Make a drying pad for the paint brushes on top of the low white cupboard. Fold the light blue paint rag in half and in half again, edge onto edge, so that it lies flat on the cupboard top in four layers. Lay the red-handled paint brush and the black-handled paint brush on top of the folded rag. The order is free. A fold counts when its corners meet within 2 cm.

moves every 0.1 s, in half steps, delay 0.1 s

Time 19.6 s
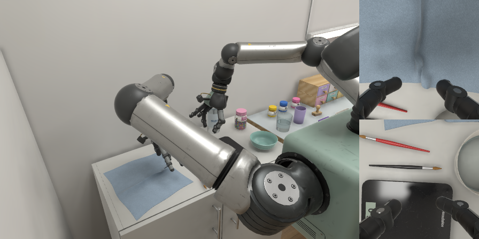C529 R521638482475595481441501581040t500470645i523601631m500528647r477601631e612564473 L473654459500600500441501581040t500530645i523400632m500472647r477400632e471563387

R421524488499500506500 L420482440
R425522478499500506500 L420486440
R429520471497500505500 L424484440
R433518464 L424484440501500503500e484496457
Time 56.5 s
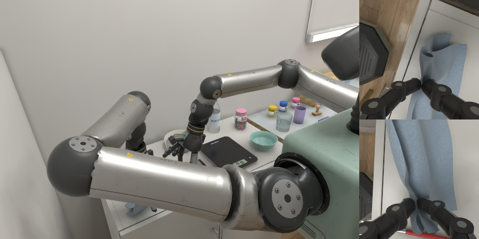C529 R494652438468594486442492581000t500487645i523587641m500504648r477587641e590578466 L463648407501600499432502573000t500512645i523420644m500495647r477416643e456566337

R502434492 L490444501501512503500e518456501
R504440493 L492450502501510503500e519462504
R503448495 L493456503501510503500e517466503
R503460495e500472488 L496466502500508500500e514474504
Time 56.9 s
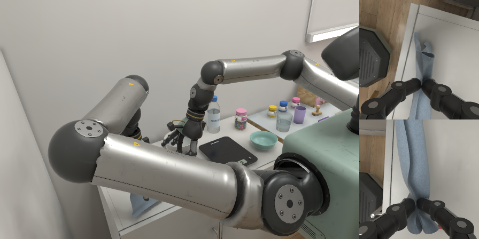C529 R495638437468594486442492581000t500487645i523587641m500504648r477587641e590570463 L460637408500600500438501578000t500512645i523422645m500495647r477416643e460557336

R502470497 L499476502500506500500e509482505
R504482498 L500486500
hold
hold
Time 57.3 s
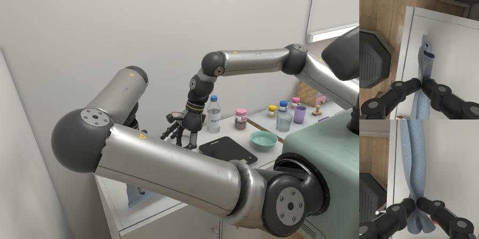C529 R495632436468594486442492581000t500487645i523587641m500504648r477587641e591565462 L459632408500600500442500581000t500512645i523422645m500495647r477416643e462553336

hold
R503498499
hold
hold
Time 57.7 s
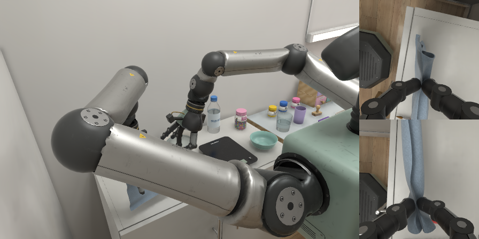C529 R495632436468594486442492581000t500487645i523587641m500504648r477587641e591565462 L459632408500600500441500581000t500512645i523422645m500495647r477416643e462553336

hold
hold
hold
hold
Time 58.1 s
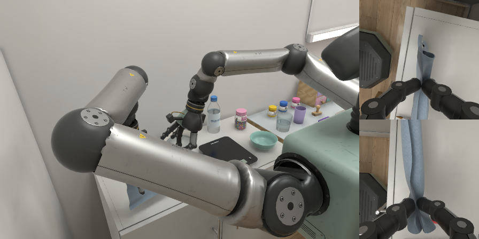C529 R495632436468594486442492581000t500487645i523587641m500504648r477587641e591565462 L459632408500600500441500581000t500512645i523422645m500495647r477416643e462553336

hold
hold
hold
hold
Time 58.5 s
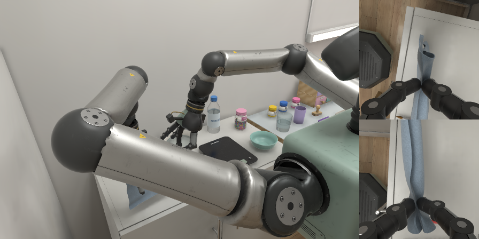C529 R495632436468594486442492581000t500487645i523587641m500504648r477587641e591565462 L459632408500600500441500581000t500512645i523422645m500495647r477416643e462553336

R500512504 L498508503
R496526511 L494518510
R491540515499500502500 L488528516
R488546521 L486534520
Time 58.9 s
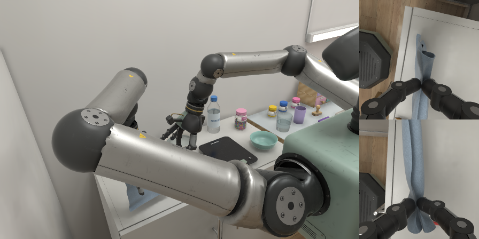C529 R494634437468594486441492581000t500487645i523587641m500504648r477587641e590567462 L458634409500600500441500581000t500512645i523422645m500495647r477416643e462553337

R486546524 L484534523
R483540527501500503500 L482530526
R479532534 L478524529
R476524539500500504500 L478518533
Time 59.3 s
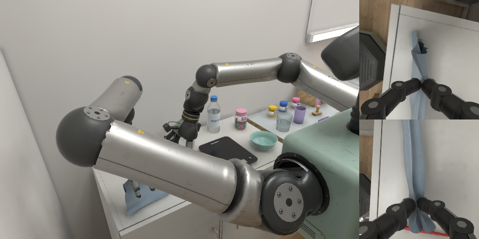C529 R490644443467593486442492581000t500487645i523587641m500504648r477587641e588573463 L454641415500600499441501581000t500512645i523422645m500495647r477416643e461555343

R477516535 L474514540
R478510533502500504500 L471512544e507496554
R478510536502500504500 L470514542
R477514538501500505500 L471516541
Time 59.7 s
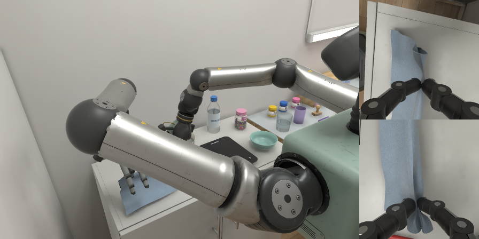C529 R484649451465593486442490581000t500487645i523587641m500504648r477587641e584576461 L448645423501600499441501581000t500512645i523422645m500495647r477416643e461555353

R475522538500500507500 L471524541e500526551
R476526537500500507500 L474528540e498534550
R476526537500500507500 L475530538
R479528534500500507500 L476530537
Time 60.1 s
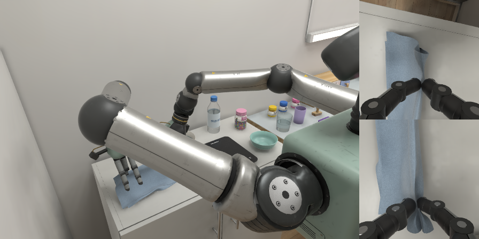C529 R478654459461591486442488581000t500487645i523587641m500504648r477587641e581581458 L441651432501600499442501581000t500512645i523422645m500495647r477416643e462560363

R482530534500502507500 L477532535e502536548
R482530529500500507500 L479536532e502542548
R482532529500500507500 L478540529
R482534526500500507500 L480540530
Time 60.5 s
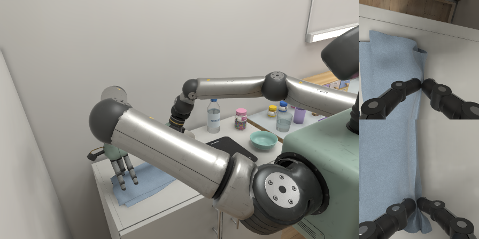C529 R473660467457589486443485581000t500487645i523587641m500504648r477587641e577586455 L435658440501600499441501581000t500512645i523422645m500495647r477416643e462566373

R487530525501502505500 L483536525e506544541
R491526518501502505500e482526480 L486532520e505544534
R493520512501500505500e485524482 L489526514
R498516511e484520484 L496516511
